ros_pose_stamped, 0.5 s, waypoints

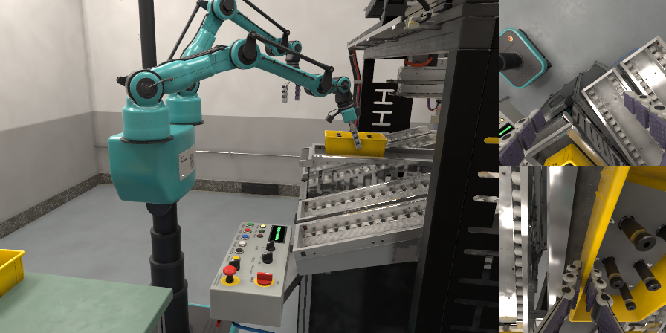R 760 252 1087, 36 13 -92, 0 99 13, 6. L 458 577 1221, 0 -1 -100, 42 91 0, 116. Camera 573 -1308 1404, -16 95 -27, 99 17 1
right_pose: {position: {x: 0.7596, y: 0.2518, z: 1.0869}, orientation: {x: 0.012, y: 0.981, z: 0.066, w: 0.183}}
right_gripper: {position: 0.0060}
left_pose: {position: {x: 0.4575, y: 0.5768, z: 1.2206}, orientation: {x: 0.215, y: 0.977, z: -0.003, w: 0.002}}
left_gripper: {position: 0.1160}

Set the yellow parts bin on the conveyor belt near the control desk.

right_pose: {position: {x: 0.7596, y: 0.2523, z: 1.0854}, orientation: {x: 0.009, y: 0.980, z: 0.074, w: 0.182}}
right_gripper: {position: 0.0000}
left_pose: {position: {x: 0.4574, y: 0.5763, z: 1.2212}, orientation: {x: 0.215, y: 0.977, z: -0.002, w: 0.001}}
